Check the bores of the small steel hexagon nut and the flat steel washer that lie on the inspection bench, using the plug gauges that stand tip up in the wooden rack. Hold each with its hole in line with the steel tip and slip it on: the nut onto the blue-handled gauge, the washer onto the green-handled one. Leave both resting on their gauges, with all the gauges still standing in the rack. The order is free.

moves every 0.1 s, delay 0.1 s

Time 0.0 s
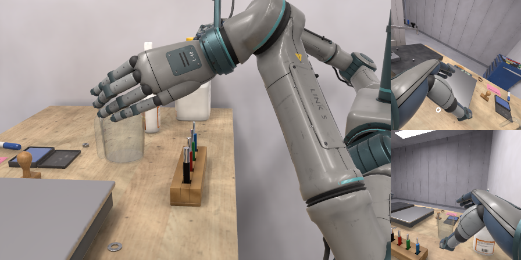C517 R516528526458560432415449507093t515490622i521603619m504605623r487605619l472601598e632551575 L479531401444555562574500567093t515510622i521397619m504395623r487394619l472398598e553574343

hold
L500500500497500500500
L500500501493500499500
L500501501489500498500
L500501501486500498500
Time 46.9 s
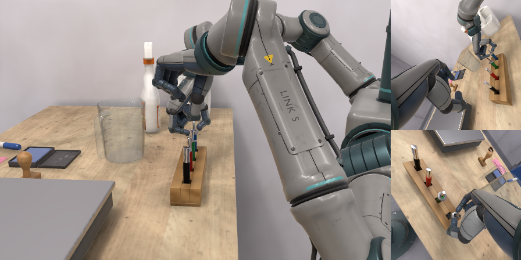C517 R501574481536593505411536472004t518530605i518565605m507533571r492529565l483531557e579518533 L495543420468592521548535420015t518476604i517428605m506464587r491468578l482468570e550574344

Rm500503508r499500506l499500504
Rt500501500m500501504r499500505l500500506
R500499500t500497500i500503500m500501503r500500504l501500505
R500493500m499501503r500501503
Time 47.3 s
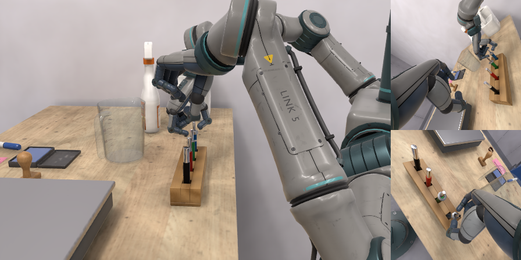C517 R501574481536593505411536472008t517528604i518567605m507535582r492529573l482531565e579518533 L495543420468592521548535420015t518476604i517428605m506464587r491468578l482468570e550574344

R500484500r500501502l500501502
R501476500499500502500m500501503l500501502
R502471500499500506500r500501501
R506470502498500511500m500500502l500501502
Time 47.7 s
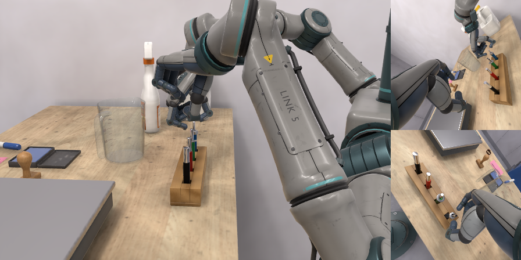C517 R501568481535594505411535472013t517525604i518570605m506536585r492530577l482531568e581516532 L495543420469592521548535420015t518476604i517428605m506464587r491468578l482468570e550574344

R510472504498500515500e528490518
R513475506497501517500
R516477508497500518500
R519479509497500518500
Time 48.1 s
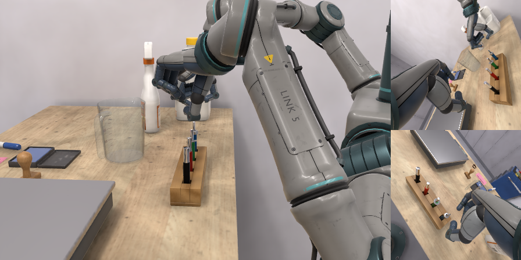C517 R504556483515599501405514471013t517525604i518570605m506536587r492531578l482532570e592512539 L495543420468592521548535420015t518476604i517428605m506464587r491468578l482468570e550574344

R520481509497500518500
R521483509497500517500
R521485510497500517500e535512524
R519488509497500515500e528518526
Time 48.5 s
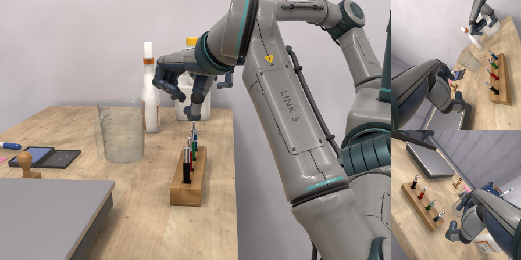C517 R512547487487599497405487471013t517525604i518570605m506536587r492531578l482532570e610511549 L495543420469592521548535420015t518476604i517428605m506464587r491468578l482468570e550574344

R516491508498500512500e520519522
R513493507499500510500e516517518
R510494505499500508500e512514513
R506496502499500505500e507509508
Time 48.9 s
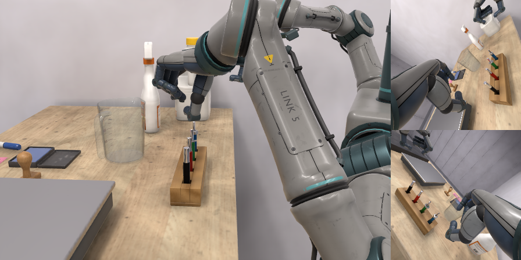C517 R518543490467594494410467472013t517525604i518570605m506536587r492531578l482532570e620519559 L495543420469592521548535420015t518476604i517428605m506464587r491468578l482468570e550574344

hold
hold
hold
hold
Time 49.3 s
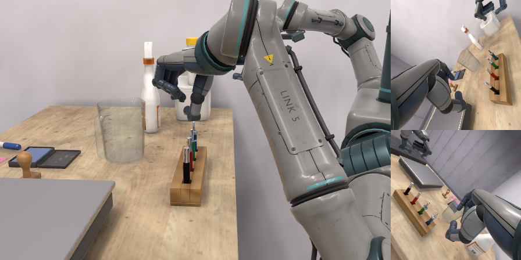C517 R520542491463593493411463473013t517525604i518570605m506536587r492531578l482532570e622521560 L495543420469592521548535420015t518476604i517428605m506464587r491468578l482468570e550574344

hold
hold
hold
hold
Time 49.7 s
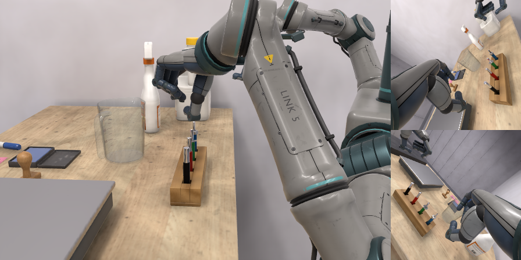C517 R520542491463593493411463473013t517525604i518570605m506536587r492531578l482532570e622521560 L495543420468592521548535420015t518476604i517428605m506464587r491468578l482468570e550574344

hold
hold
hold
hold
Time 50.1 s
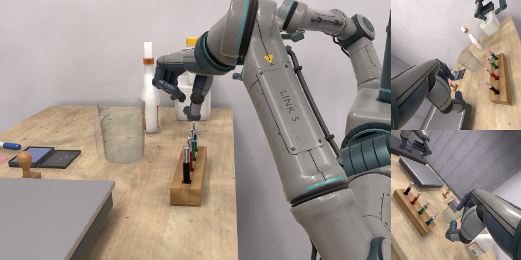C517 R520542491463593493411463473013t517525604i518570605m506536587r492531578l482532570e622521560 L495543420468592521548535420015t518476604i517428605m506464587r491468578l482468570e550574344

done
